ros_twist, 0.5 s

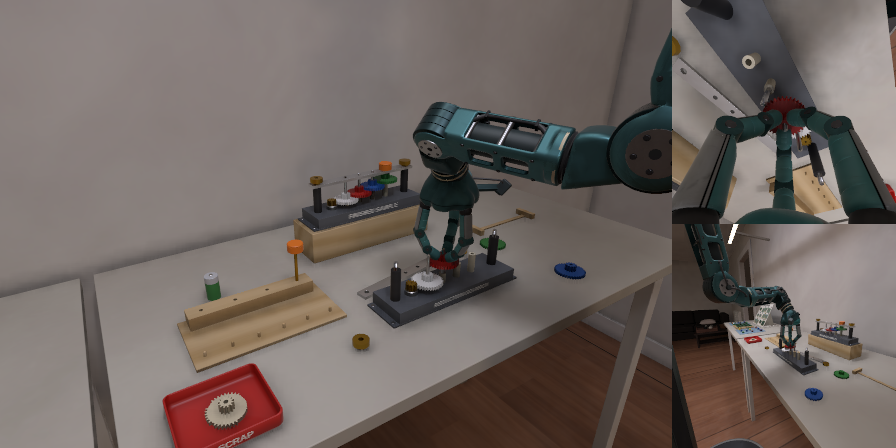R 402 68 887, 0 0 -100, -56 83 0, 10, tips 0 -11 152, 11 6 151, -13 8 152. Base. Camera -151 546 1257, 83 -39 -40, -44 -90 -3

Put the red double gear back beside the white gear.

twist: {linear: {x: 0.000, y: 0.000, z: -0.027}, angular: {x: 0.00, y: 0.00, z: 0.00}}
gripper: {position: 0.000}
thumb: {thumb_x: 0.000, thumb_y: 0.000, thumb_z: 0.000}
index: {index_x: 0.000, index_y: 0.002, index_z: 0.001}
middle: {middle_x: 0.002, middle_y: 0.000, middle_z: 0.000}
cmd_vel: {linear: {x: 0.000, y: 0.000}, angular: {z: 0.000}}
